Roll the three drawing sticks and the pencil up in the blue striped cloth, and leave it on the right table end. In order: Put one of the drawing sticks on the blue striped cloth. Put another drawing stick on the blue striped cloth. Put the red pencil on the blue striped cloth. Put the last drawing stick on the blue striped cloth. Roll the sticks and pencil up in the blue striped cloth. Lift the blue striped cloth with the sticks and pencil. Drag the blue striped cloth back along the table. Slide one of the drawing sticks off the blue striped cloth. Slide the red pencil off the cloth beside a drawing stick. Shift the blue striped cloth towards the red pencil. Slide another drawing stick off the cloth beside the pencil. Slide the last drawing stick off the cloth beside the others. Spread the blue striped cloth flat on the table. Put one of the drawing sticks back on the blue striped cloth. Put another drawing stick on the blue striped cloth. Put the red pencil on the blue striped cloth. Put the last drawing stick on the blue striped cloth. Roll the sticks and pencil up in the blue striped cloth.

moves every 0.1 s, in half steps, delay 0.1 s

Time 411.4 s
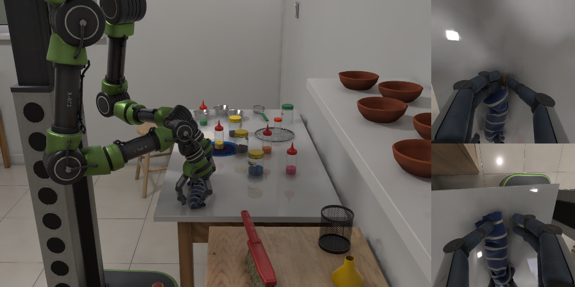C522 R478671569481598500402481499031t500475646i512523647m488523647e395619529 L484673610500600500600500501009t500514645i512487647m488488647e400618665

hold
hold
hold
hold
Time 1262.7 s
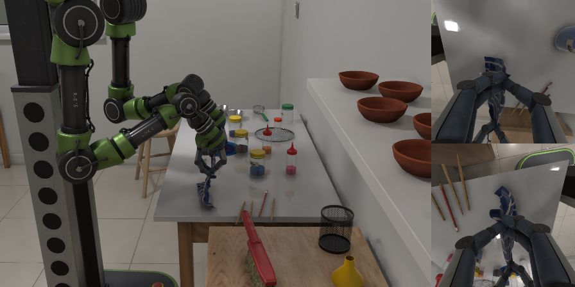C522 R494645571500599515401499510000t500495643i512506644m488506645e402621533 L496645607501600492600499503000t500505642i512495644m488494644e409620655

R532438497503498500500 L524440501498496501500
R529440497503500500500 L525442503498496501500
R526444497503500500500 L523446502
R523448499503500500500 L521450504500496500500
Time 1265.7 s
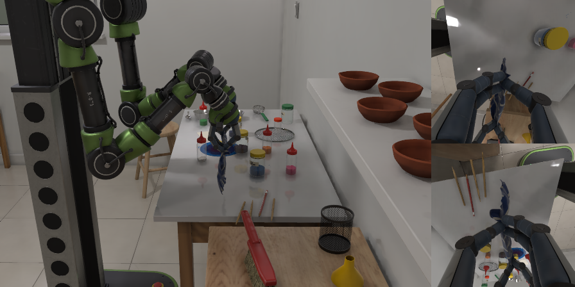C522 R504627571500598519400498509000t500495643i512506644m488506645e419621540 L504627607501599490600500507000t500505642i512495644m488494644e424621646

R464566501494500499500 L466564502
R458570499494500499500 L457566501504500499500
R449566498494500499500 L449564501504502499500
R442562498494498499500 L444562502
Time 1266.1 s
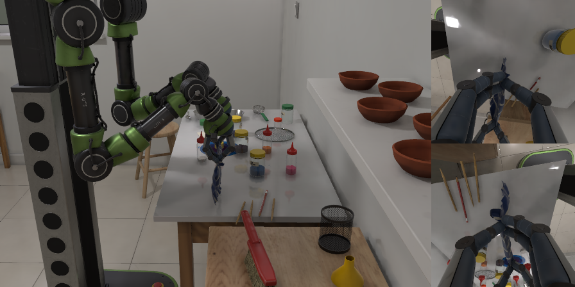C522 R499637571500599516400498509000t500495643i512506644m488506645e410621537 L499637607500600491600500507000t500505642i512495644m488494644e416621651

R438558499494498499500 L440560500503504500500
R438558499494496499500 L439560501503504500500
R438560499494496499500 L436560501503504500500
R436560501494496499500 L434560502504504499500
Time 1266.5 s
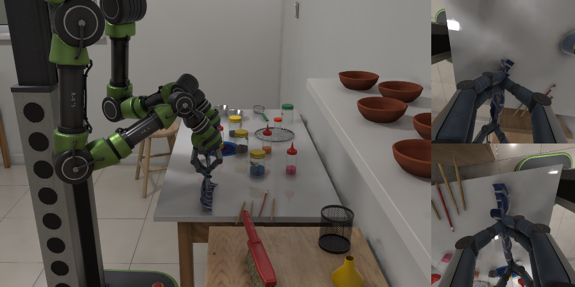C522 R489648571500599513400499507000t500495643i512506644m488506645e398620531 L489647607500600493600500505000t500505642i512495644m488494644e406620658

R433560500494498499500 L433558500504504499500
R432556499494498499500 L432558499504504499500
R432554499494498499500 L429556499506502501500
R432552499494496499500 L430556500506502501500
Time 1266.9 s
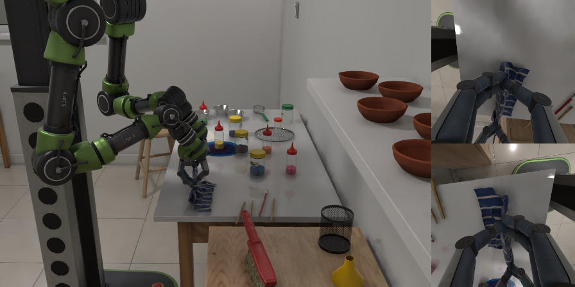C522 R478658572500600509400499506000t500495643i512506644m488506645e388617523 L478657607501600496600499503000t500505642i512495644m488494644e400617668

R435550496 L435552499504504502500
R439546495497496500500 L442548501503504500500
R453536497497498500500 L453536502503502500500
R467526498 L466526502503502500500
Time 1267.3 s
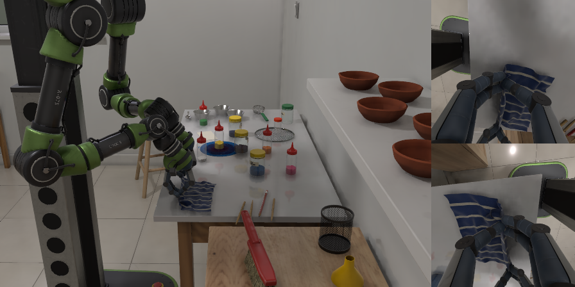C522 R467666571500600506400500504000t500495643i512506644m488506645e383613513 L467666607500600499600500501000t500505642i512495644m488494644e400614677

R482516500 L481514502
L491506502
hold
hold
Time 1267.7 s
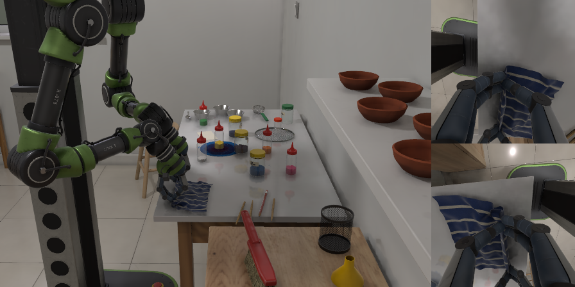C522 R463670571500600505400500503000t500495643i512506644m488506645e382612509 L463669607501600500600499501000t500505642i512495644m488494644e401613681

hold
Rt500514493i500490496m500489495 Lt500487493i500510496m500510496
Rt500503498i500498499m500498498 Lt500497498i500501499m500501499
Rt500491502i500508502m500508501 Lt500509502i500491502m500491502
Rt500486503i500512503m500511502 Lt500513503i500488502m500488502
Rt500485503i500512503m500512502 Lt500515504i500487503m500487503
Rt500492501i500507501m500507501 Lt500508502i500493501m500493501
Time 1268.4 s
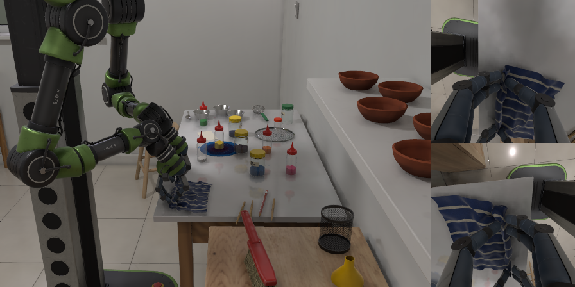C522 R462670571500600505400500503012t500485645i512514646m488514646e382612509 L462670607500600500600500501011t500514644i512486646m488486646e401613681

hold
hold
Rt500501500
hold
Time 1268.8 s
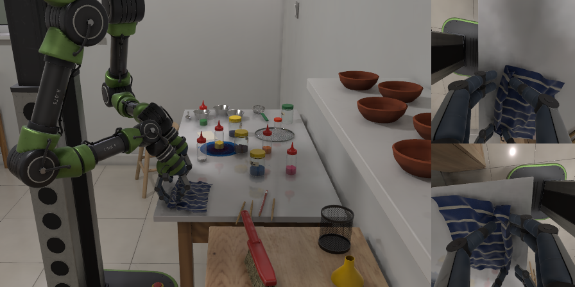C522 R463670571500600505400500503021t500480645i512518646m488518646e382612509 L463670607500600500600500501021t500520646i512482646m488481646e401613681

Lm500501500
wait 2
R499500498
hold
R497496500t500499500 L498498501m500499500
R494490499 L497492500
R493480498498498501500t500497500i500503500m500503500 L493482501t500503500i500497500m500496500
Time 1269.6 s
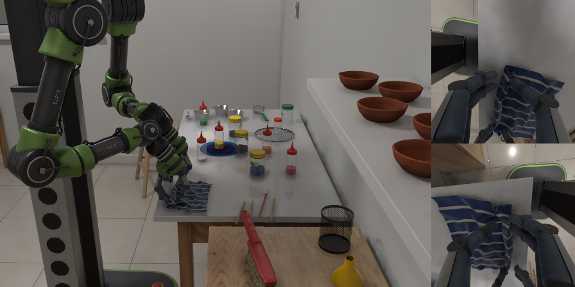C522 R462670571500600505400500503021t500481645i512518646m488518646e382612509 L462669607500600500600500501021t500520646i512482646m488482646e401613681

R491468495 L491470502m500497500
R495460491497498500500t500494500i500506500m500506500 L495462507t500506500i500494500m500494500
R504456489497500500500 L505460512
R514460486496502501500t500493500i500507500m500507500 L515462516t500507500i500493500m500493500
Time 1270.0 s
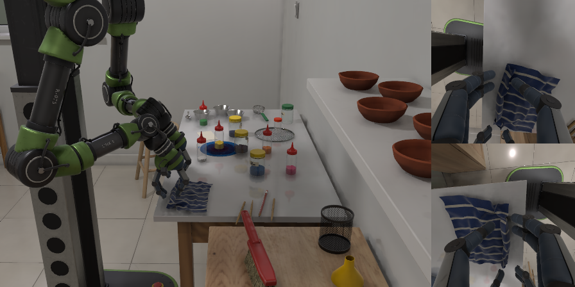C522 R461664570500600504400500502029t500476645i512522646m488523647e382611508 L462664608500600500600500501029t500524646i512478646m488478646e401613682

R529466484496502501500 L525468521
R536474484494504499500t500493500i500507500m500507500 L532476523t500506500i500493500m500493500
R543480483494504499500 L537482524
R539486484494504499500t500495500i500505500m500505500 L533486522t500504500i500495500m500495500
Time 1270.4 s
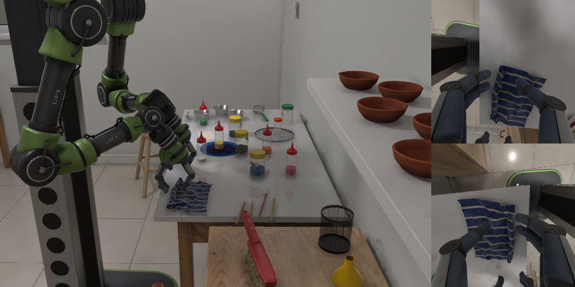C522 R466659567500600502400500504043t500469645i512529647m488529647e382613513 L466659611500600500600500501043t500531646i512471647m488471646e397613680

R531490487 L525490515
R519496492497502500500t500499500 L516494510
hold
hold
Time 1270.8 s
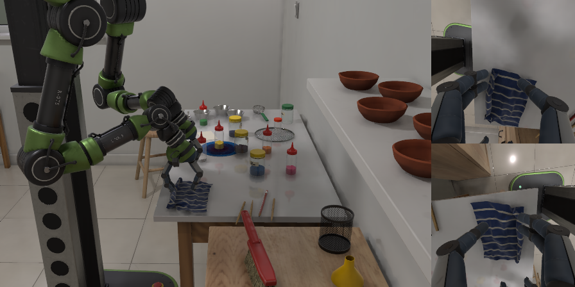C522 R471657565500600500400500506050t500466645i512533646m488533647e383615518 L470657614500600500600500501049t500533646i512467647m488467646e394613676

hold
R501502502 L502502496
R504506505 L505504493
R506512511500498500500 L510510487
R509516514 L515516480498500501500
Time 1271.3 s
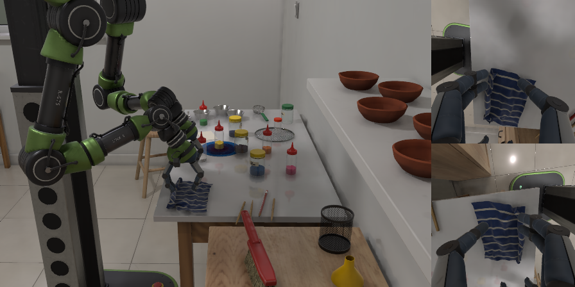C522 R472658565500600500400500506050t500466645i512533646m488533647e384615519 L471658613500600500600500501049t500534646i512467647m488467646e394613675

R512522518501496502500 L518520472
R514526520 L520522468
R514528520 L519522466
R512530518500498500500 L516526466
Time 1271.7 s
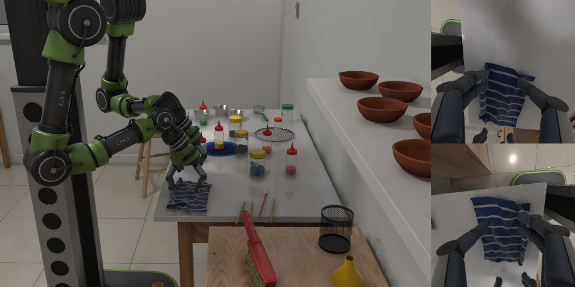C522 R474662569499600500400499504050t500466645i512533646m488533647e387616520 L474661609500600500600500501049t500534646i512467647m488467646e398615672

R508532516500498500500 L513528471498498501500
R506534513 L510532474
R503532510 L506534482
R502530506 L501534486500500500500
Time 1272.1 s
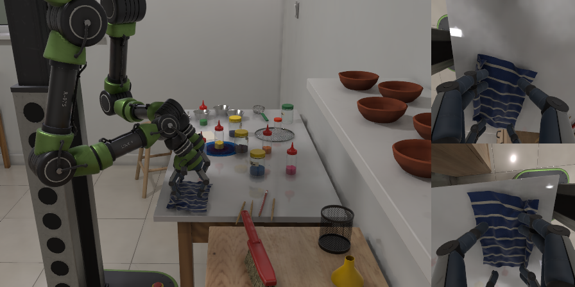C522 R476668571499600500400499503050t500466645i512533646m488533647e389617521 L477667604499600499600501501049t500534646i512467647m488467646e402617668

R501524504 L500528490
R500518503 L498520494
hold
hold
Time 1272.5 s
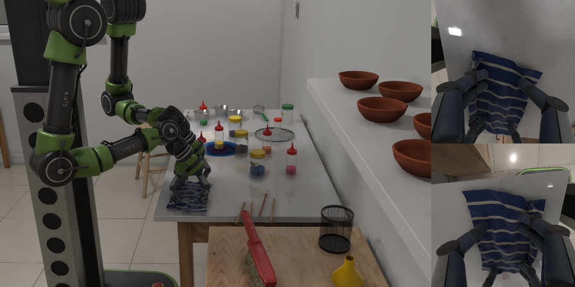C522 R476672572499600500400499503050t500466645i512533646m488533647e390617521 L477671602499600499600501501049t500534646i512467647m488467646e404618667

R498500501
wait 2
L500500500
R500502500 L500502500
hold
R500504500 L499504498
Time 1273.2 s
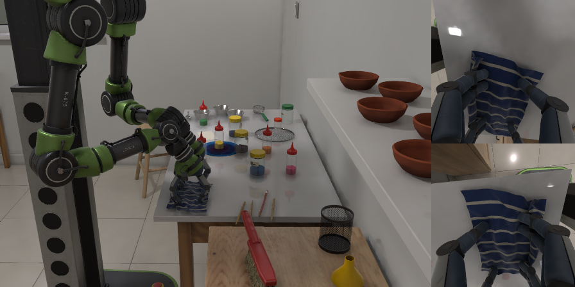C522 R476672572499600500400499503050t500466645i512533646m488533647e390617521 L477672602499600499600501501049t500534646i512467647m488467646e404618667

hold
R497504500 L497504500
L498504501
R497504500 L498504501
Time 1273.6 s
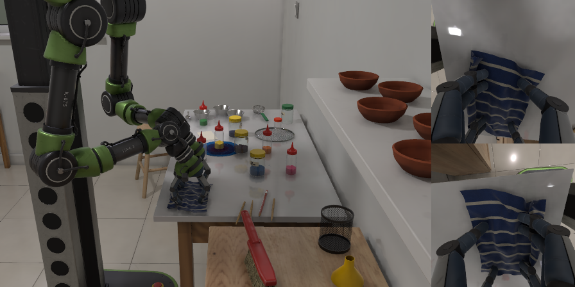C522 R476673572499600500400499503050t500466645i512533646m488533647e390617521 L477673602499600499600501501049t500534646i512467647m488467646e404618667

R500504500 L500504500
R500504500 Lt500501500
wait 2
Rt500496501i500503500m500503500 Lt500504500i500497500m500498500
Lt500505500
Rt500495501i500503500m500503500 L498504501t500505500i500498500m500498500
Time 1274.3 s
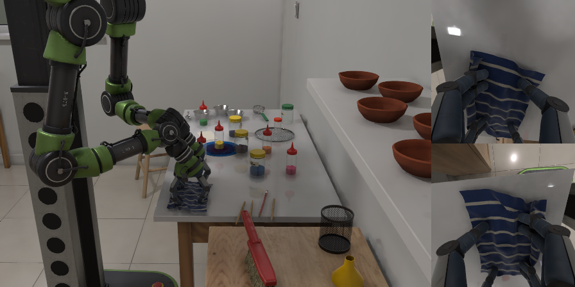C522 R476673572499600500400499503051t500466645i512534646m488534647e390617521 L477673602499600499600501501050t500534645i512467646m488467646e404618667

Rm500501500 Lt500504500
Rt500493500i500503500m500503500 L498502501t500506500i500497500m500497500
R499502498t500493500m500502500 Lt500506500i500496500m500497500
Li500495500
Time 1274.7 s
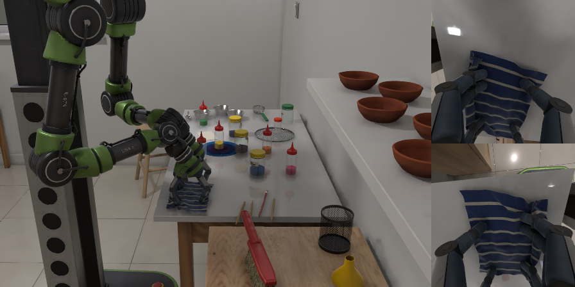C522 R476673572500600500400500503058t500462646i512537646m488537646e390617521 L477673602499600499600501501057t500539645i512464646m488464646e404618668

hold
Rt500495500i500504500m500503500 L500504500t500505500i500494500m500496500
R498502501i500505500
Rt500493500i500508500m500505500 L500502500t500507500i500494500m500494500
Rt500494500 Lt500507500i500494500m500494500
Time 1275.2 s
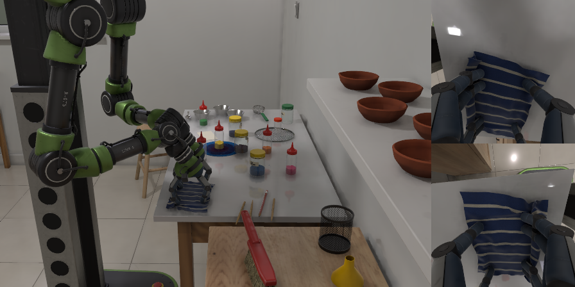C522 R476673572499600500400499503066t500457645i512539646m488539646e390617521 L477673602499600499600501501065t500542645i512460646m488462646e404618667

R500504500i500506500 Li500495501
Ri500506501 Lt500504501m500498501
R499502498t500495500i500507500m500504500 Lt500505500i500495500m500497500
Ri500507500m500504500 L498504501t500503500i500495500m500498500
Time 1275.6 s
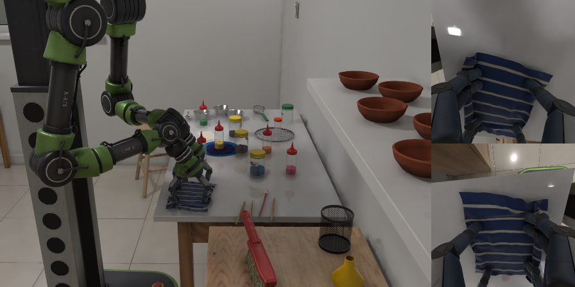C522 R476673572499600500400499503073t500453645i512543646m488542646e390617521 L477673602499600499600501501075t500548645i512455647m488456646e404618667

Rt500493500i500510500m500506500 Lt500506500i500492500m500496500
R500502500i500510500m500504500
Rt500493500i500511500m500505500 L498502501t500507500i500490500m500495500
hold
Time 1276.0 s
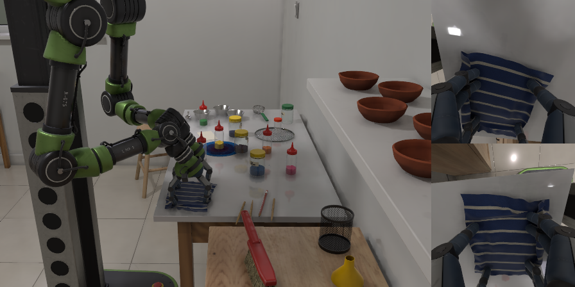C522 R476673572499600500400499503083t500448646i512548647m488547647e390617521 L477673602499600499600501501081t500551645i512452647m488453647e404618667

Rt500493499i500512499m500505500 Lt500508500i500489499m500495500
Lt500506500
Li500501500
Rt500500501i500503500m500499500 Lt500498500m500503500
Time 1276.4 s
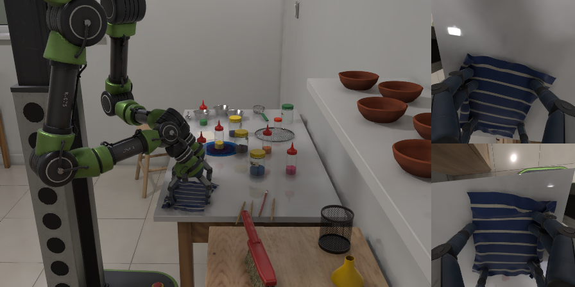C522 R476673572499600500400499503096t500442645i512558646m488552647e390617521 L477673602499600499600501501095t500557646i512441646m488449647e404618668

Rt500508501i500493501m500495500 Lt500490500i500509501m500508500
Rt500505501i500495501m500501500 Lt500483500i500512501m500512500
Rt500504500i500494500 Lt500482500i500512501m500512500
Rt500502500i500498500m500497500 Lt500488500i500509500m500509500
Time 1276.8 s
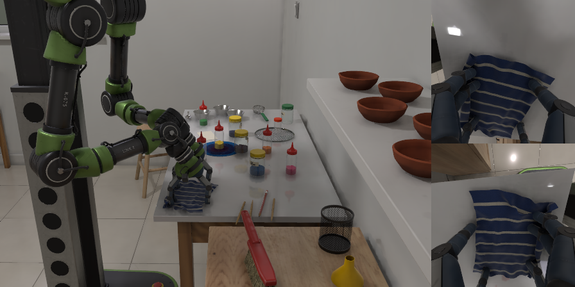C522 R476673572499600500400499503092t500445646i512557647m488550646e390617521 L477673602499600499600501501082t500551646i512448647m488454647e404618668

Rt500507500i500495500m500492500 Lt500493499i500508499m500508499
Rt500510500i500493501m500489500 Lt500496499i500507499m500506499
Rt500508500i500494501m500493500 Li500506500m500505500
Ri500495500m500495500 Lt500498500i500504500
